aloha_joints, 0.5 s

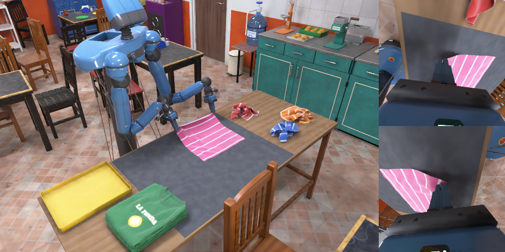R joints -48 -11 137 -17 -110 -21, 328 -30 879, 37 0 -93, -82 48 -32, 2. L joints 14 8 116 14 -110 -128, 504 268 877, 28 -16 -95, 82 -48 32, 2. Torso joints 630. Base. Camera 989 -1508 1981, -30 78 -56, 94 34 -3
[0.241, 0.143, 2.022, 0.243, -1.915, -2.230, 0.02, -0.837, -0.186, 2.382, -0.292, -1.921, -0.375, 0.02, 0.630, 0.000, 0.000, 0.000]

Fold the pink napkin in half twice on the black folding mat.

[0.249, 0.130, 2.025, 0.207, -1.948, -2.254, 0.01, -0.818, -0.205, 2.386, -0.192, -1.910, -0.341, 0.01, 0.631, 0.000, 0.000, 0.000]
